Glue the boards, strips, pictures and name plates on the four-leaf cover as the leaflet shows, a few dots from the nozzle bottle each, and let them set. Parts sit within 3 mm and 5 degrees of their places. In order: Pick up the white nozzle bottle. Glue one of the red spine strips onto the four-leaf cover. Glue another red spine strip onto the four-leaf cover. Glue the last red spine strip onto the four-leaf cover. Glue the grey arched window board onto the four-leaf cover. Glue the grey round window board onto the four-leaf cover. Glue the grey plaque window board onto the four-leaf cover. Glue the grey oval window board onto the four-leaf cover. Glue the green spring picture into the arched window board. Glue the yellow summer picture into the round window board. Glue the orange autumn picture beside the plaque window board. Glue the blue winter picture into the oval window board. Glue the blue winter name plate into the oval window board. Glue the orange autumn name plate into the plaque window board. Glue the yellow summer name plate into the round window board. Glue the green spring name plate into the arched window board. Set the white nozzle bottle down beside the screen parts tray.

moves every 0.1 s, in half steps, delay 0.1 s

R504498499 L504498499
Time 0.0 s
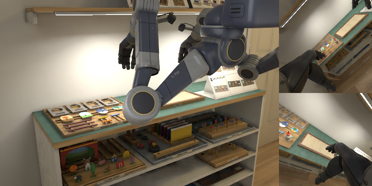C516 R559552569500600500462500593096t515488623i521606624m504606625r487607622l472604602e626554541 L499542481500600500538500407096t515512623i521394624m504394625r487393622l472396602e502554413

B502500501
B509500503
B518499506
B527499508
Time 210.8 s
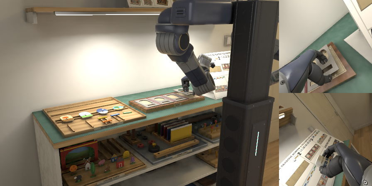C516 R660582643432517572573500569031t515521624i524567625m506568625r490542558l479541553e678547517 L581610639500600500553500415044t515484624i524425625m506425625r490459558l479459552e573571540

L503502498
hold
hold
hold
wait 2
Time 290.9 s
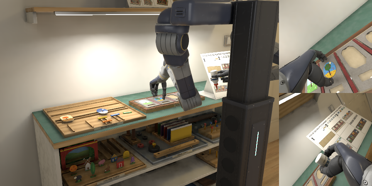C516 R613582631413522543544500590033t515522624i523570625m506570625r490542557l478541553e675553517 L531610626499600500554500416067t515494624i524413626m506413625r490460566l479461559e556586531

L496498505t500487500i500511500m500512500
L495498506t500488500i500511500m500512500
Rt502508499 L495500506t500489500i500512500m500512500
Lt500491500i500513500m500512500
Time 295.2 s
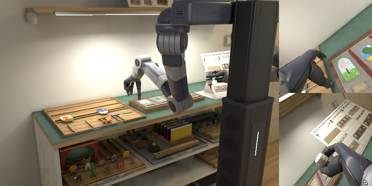C516 R603582632410520538539500592033t515522624i523570625m506570625r490542557l478541553e674558520 L493604607500600500553500415086t515504625i524403626m506403625r490460566l479461560e546589530

R454500502500492500500 L429500455
R456500501501492502500 L431500454e482498513
R457502502501492502500 L430500452
R457500502501492502500 L431498454
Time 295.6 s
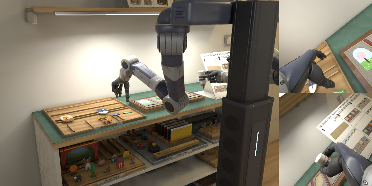C516 R592583633407519532532500595033t515522624i523570625m506570625r490542557l478541553e673566528 L475604596500600500553500415086t515504625i524403626m506403625r490460566l479461560e540589532

R457500502500492503500 L430498452
R457500502500492503500 L428500454
R457500502501494502500 L429500455
R455502503501494502500 L429500455e464484529
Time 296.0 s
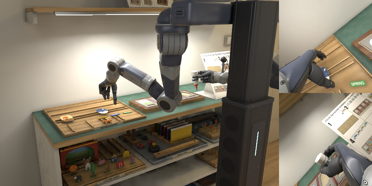C516 R582583634405518527527500596033t515522624i523570625m506570625r490542557l478541553e670572534 L459604586501600500553500415086t515504625i524403626m506403625r490460566l479461560e533588537

R454502502501494502500 L429500455
R457504502501494502500 L432500456
R458506504501494502500 L431500454
R459506505501494502500 L430500452
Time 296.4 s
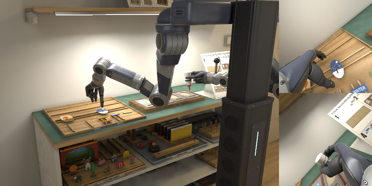C516 R572585635404516522523500597033t515522624i523570625m506570625r490542557l478541553e666578539 L444604577501600500553500415086t515504625i524403626m506403625r490460566l479461560e523584542

R458504504 L431498454
R456506505500496500500 L431500454e441476514
R456506505500494503500 L429502455
R458510504 L431506457
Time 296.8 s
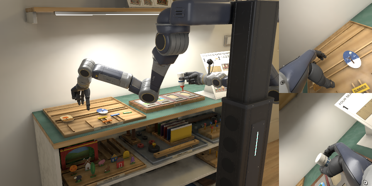C516 R562586636403515518519500598033t514522624i523570625m506570625r490542557l478541553e660584545 L428605567501600500552500415086t515504625i524403626m506403625r490460566l479461560e510579545

R462512503501496502500t502508499 L433510457
R467512502501496502500 L440514460
R473512500 L449516465
R486514501500498500500 L465518476
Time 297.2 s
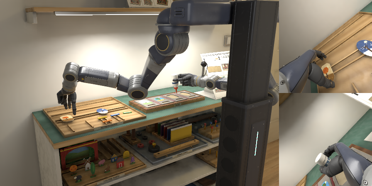C516 R554589637402514516516500599033t515522625i523570625m506570625r490542557l478541553e654587547 L414608559501600500552500415086t515504625i524403626m506403625r490460566l479461560e498574542

R497514500 L480518487
R503510498 L495510496
L502502499
hold
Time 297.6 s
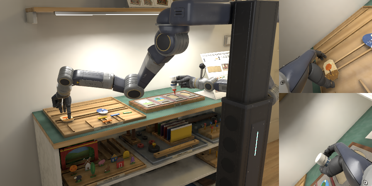C516 R553591637402514515516500599033t515522625i523570625m506570625r490542557l478541553e654588548 L411611557500600500553500415086t515504625i524403626m506403625r490460566l479461560e496574541

hold
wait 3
R503498500 L504498499
hold
L503498500
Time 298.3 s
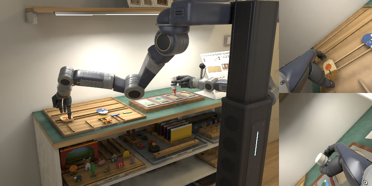C516 R553591637402514515516500599033t515522625i523570625m506570625r490542557l478541553e654588548 L412611557500600500553500415086t515504625i524403626m506403625r490460566l479461560e496574541

hold
hold
L502502499
R503500498 L503504498
R504502499 L503510498
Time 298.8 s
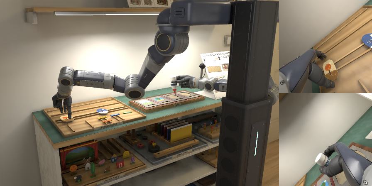C516 R554591637402514515516500599033t515522625i523570625m506570625r490542557l478541553e654588548 L412612557500600500553500415086t515504625i524403626m506403625r490460566l479461560e497575541

R507506500t500507499 L503512498
R507510500 L503514498
R504512499 L502512499
R502510499 L502508499
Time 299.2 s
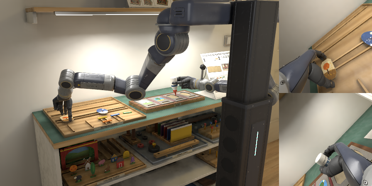C516 R554594637402514515516500599033t515522625i523570625m506570625r490542557l478541553e654587548 L412615557500600500553500415086t515504625i524403626m506403625r490460566l479461560e497575540

R502506499 L502506499
Le499496506
R502500499
hold
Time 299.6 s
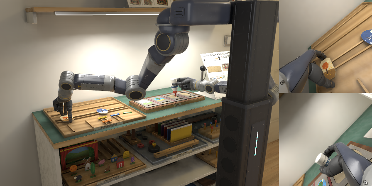C516 R554595638402514515516500599033t514522625i523570625m506570625r490542557l478541553e654587548 L412616557500600500553500415086t515504625i524403626m506403625r490460566l479461560e497575541

hold
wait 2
R502492499
R499486496
R490486490
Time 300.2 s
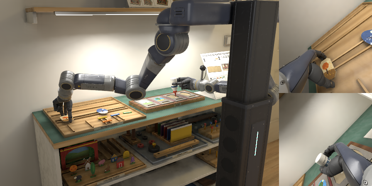C516 R554593637402514515515500599033t514522625i523570625m506570625r490542557l478541553e654587548 L412616557500600500553500415086t515504625i524403626m506403625r490460566l479461560e497575541

R482490486
R482498486
R483504488
R491510492
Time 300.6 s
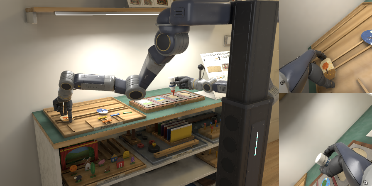C516 R551592635402514515516500599033t514522625i523570625m506570625r490542557l478541553e651588546 L412616557500600500553500415086t515504625i524403626m506403625r490460566l479461560e497575541

R498512497 L502498499
hold
hold
hold
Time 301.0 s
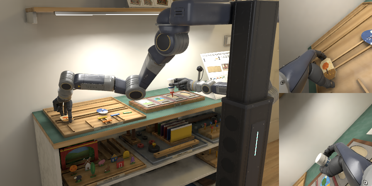C516 R549594634402514515516500599033t514522625i523570625m506570625r490542557l478541553e649589545 L412616557500600500553500415086t515504625i524403626m506403625r490460566l479461560e497575541

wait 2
R502494499
R503488500
R500488510
R497490520
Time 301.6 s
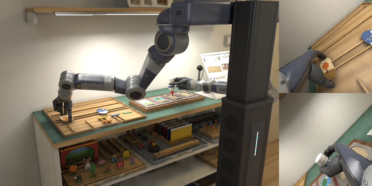C516 R549593636402514515516500599033t514522625i523570625m506570625r490542557l478541553e649589546 L412616557500600500553500415086t515504625i524403626m506403625r490460566l479461560e497575541

R493494525
R495498526
R495504524t502508499
R499508518
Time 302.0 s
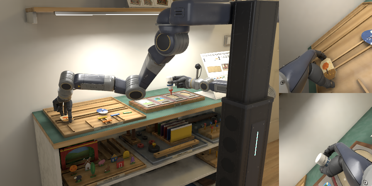C516 R548593641402514515515500599033t515522625i523570625m506570625r490542557l478541553e648591552 L412616557500600500553500415086t515504625i524403626m506403625r490460566l479461560e497575541

R502510509
R502508503
R503506500
hold
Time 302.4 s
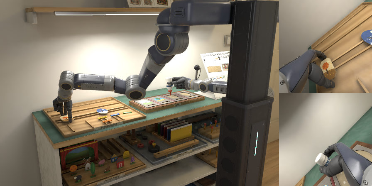C516 R548595643402514515515500599033t515522625i523570625m506570625r490542557l478541553e648591553 L412616557500600500553500415086t515504625i524403626m506403625r490460566l479461560e497575541

hold
hold
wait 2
R500482497 Lt500496500i500504500m500506500
R505466496
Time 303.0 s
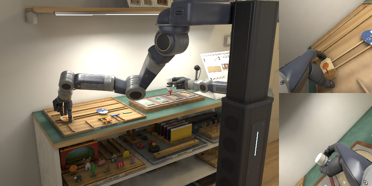C516 R547593643402514515516500599033t515522625i523570625m506570625r490542557l478541553e648591553 L412616557500600500553500415084t515503625i524403626m506404625r490460566l479461560e497575541

R524458492500504500500 Lt500496500i500504500
R548456487499508498500 Lt500496500i500504500m500505501
R566470481499510498500e541478465 L503498498t500499500i500504500m500505500
R575486477500510497500 Lt500501500i500504500m500501500
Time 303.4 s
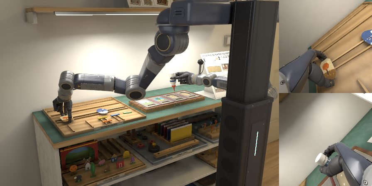C516 R557585641403515520521500598032t515522625i523570625m506570625r490542557l478541553e653588548 L412616557500600500553500415076t515500624i524409626m506409626r490460566l479461560e497575541

R578492477500510497500 Lt500497500i500499500
R579492479499512498500 Lt500491501i500501500m500501500r500500498l500500498
R581492478499512498500t500507498 Lt500490501m500503500r500500497
R581492478499512496500 Li500503500m500505500l501500497
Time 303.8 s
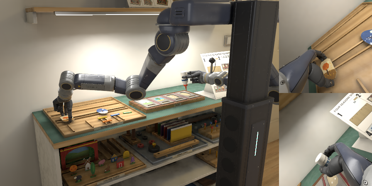C516 R574584636406517529530500596032t515522625i523570625m506570625r490542557l478541553e662580535 L412616557500600500553500415075t515499625i524408625m506409625r490460564l479461558e497575541

R581492478499512496500 Lt500493500r500500497
R581492478499512498500 Lt500494500r500500497l501500498
R579492479499512498500 Ll500500498
R580492480500512497500 Lr500500497l500500498
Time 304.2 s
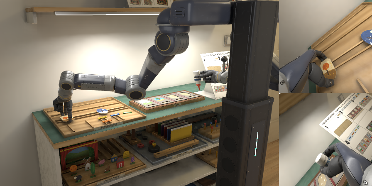C516 R592582632410520538539501592032t515522624i523570625m506570625r490542557l478541553e667568522 L412616557500600500553500415075t515499624i524409625m506409625r490460561l479461556e497575541

R581492485500512497500 L502496499
R580492490499512498500 L502490499t500493501r500499498l500499498
R580496503499510498500 L500484500
R581500515500510500500 L500480500
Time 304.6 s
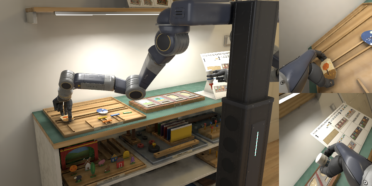C516 R610581630414523545546500589032t515522624i523570625m506570625r490542557l478541553e671556515 L412614557500600500553500415075t515499625i524409625m506409625r490459559l479460553e497575541

R580500520501512502500 L502476499r500499499l500499499
R578500522500512500500 L502476499
R570500520500510500500 L502478499
R560498518501508502500 L502480499
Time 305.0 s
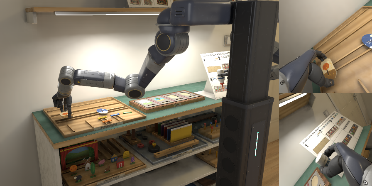C516 R626581636417522552553500585032t515522624i523570625m506570625r490542557l478541553e676551515 L412609557500600500553500415075t515499625i524409625m506409625r490458558l478459553e496574542

R550498513500508500500 L502484499
R534500509500506500500 L500490497
R517500502 L500494497
hold
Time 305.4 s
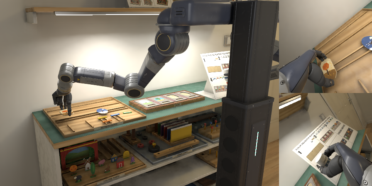C516 R634581638419522555556500583032t515522624i523570625m506570625r490542557l478541553e677549516 L412607557500600500553500415075t515499625i524409625m506409625r490458558l478459553e496573542

R502498499
hold
L504498502
L517496510500502500500
L533494518
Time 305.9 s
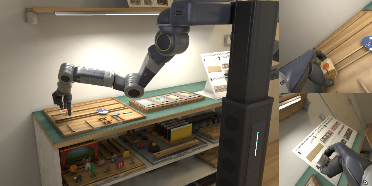C516 R634581638419522555556500583032t515522624i523570625m506570625r490542557l478541553e677549516 L413607558500600500553500415075t515499625i524409625m506409625r490458558l478459553e497574542

L553494531500502500500
L570492540500504500500e560522513
R502500499 L579492546
L583492548500504500500
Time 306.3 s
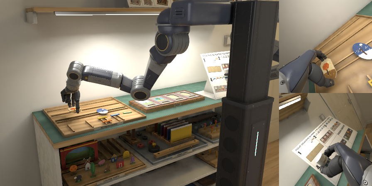C516 R634581638420522555557500583032t515522624i523570625m506570625r490542557l478541553e677549516 L425605565500600500551500414075t515499625i524409625m506409625r490458558l478459553e509579544

L583496548
L583498548
L582500546e566520486
L582500546
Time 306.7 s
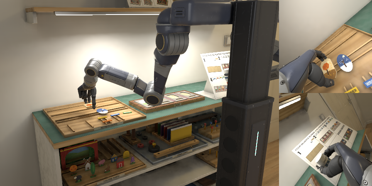C516 R634581638419522555557500583032t515522624i523570625m506570625r490542557l478541553e677549516 L444605576500600500549500413075t515499625i524409625m506409625r490458558l478459553e524584541

L582500546
L582500546
L582498546
L583498545500500500500e541512472
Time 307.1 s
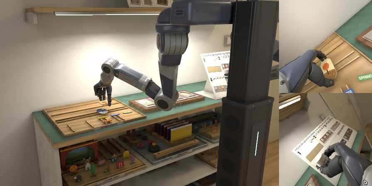C516 R634581638419522555556500583032t515522624i523570625m506570625r490542557l478541553e677549516 L462605587500600500549500413075t515499625i524409625m506409625r490458558l478459553e535588535

L582498546
L582498546
L582500546
L582500546
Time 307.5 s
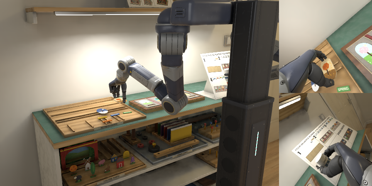C516 R634581638419522555556500583032t515522624i523570625m506570625r490542557l478541553e677549516 L480605598499600500550500413075t515499625i524409625m506409625r490458558l478459553e542590529

L581500545
Rt502507499m500496499 L582500546e526496498
L582500546
L582500546
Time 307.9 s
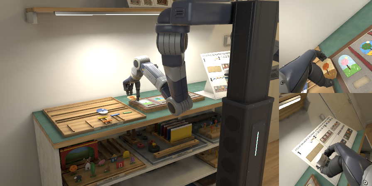C516 R634581638419522555556500583032t515522624i523570625m506570625r490542557l478541553e677549516 L496605607499600500549500413075t515499625i524409625m506409625r490458558l478459553e546590528

L582500546
L582498546
L580498548e530484520
L580498548
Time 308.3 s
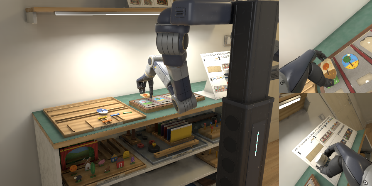C516 R634581638419522555556500583032t515522624i523570625m506570625r490542557l478541553e677549516 L516605619499600500550500413075t515499625i524409625m506410625r490458558l478459553e553587531

L582500546
L582502544
L583506541
L581508539
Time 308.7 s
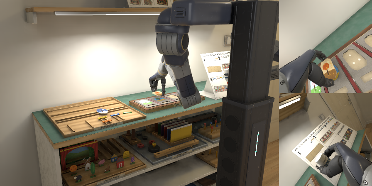C516 R634581638419522555556500583032t515522624i523570625m506570625r490542557l478541553e677549516 L533605629499600500550500413074t515499625i524409625m506410625r490458558l478459553e557584535

L573508535e527476520
L563510531
L545514521
Rt500507499 L526516511
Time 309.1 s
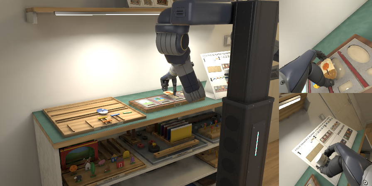C516 R634581638419522555556500583032t515522624i523570625m506570625r490542557l478541553e677549516 L549608637499600500550500413074t515499625i524409625m506410625r490458558l478459553e563579539

L510510503
hold
hold
Lt500494500i500503500r500499499
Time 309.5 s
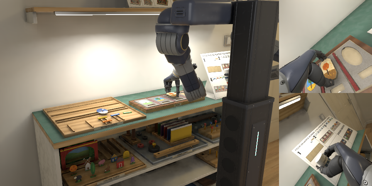C516 R634581638419522555556500583032t515522624i523569625m506570625r490542557l478541553e677549516 L553610639500600500549500413068t515495625i524411625m506413625r490458558l478459553e563578540

Lt500496500i500503500m500502500
Lt500502499m500503500r500502509l500502507
Lt500500499i500505500m500505500r500502509
Lt500499499i500505500m500505500
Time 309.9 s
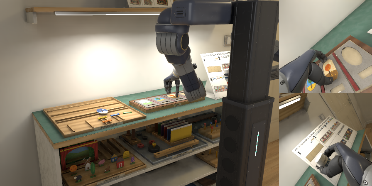C516 R634581638419522555556500583032t515522624i523569625m506570625r490542557l478541553e677549516 L553610639500600500549500413062t515492625i524414625m506416625r490460564l478461558e563578539

Lt500496500i500505500m500505500
Lt500495500i500505500m500505500
Lt500495500i500505500m500505500
Lt500496500i500505500m500505500
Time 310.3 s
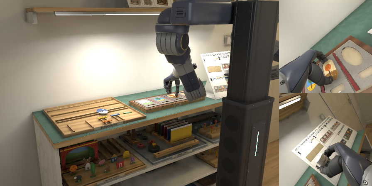C516 R634581638419522555556500583032t515522624i523569625m506570625r490542557l478541553e677549516 L553610639500600500549500413050t515487624i524421625m506423625r490460566l478461559e563578539

Lt500496500i500505500m500505500
Lt500496500i500505500m500505500
Lt500496500i500505500m500505500
Lt500496500i500505500m500505500
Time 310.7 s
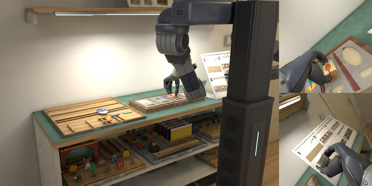C516 R634581638419522555556500583032t515522624i523569625m506570625r490542557l478541553e677549516 L552610639500600500549500413040t515483624i524427625m506429625r490460566l478461559e563578539

Lt500496500i500505500m500505500
Lt500496500i500505500m500505500
Lt500495500i500505500m500505500
Lt500495500i500505500m500505500
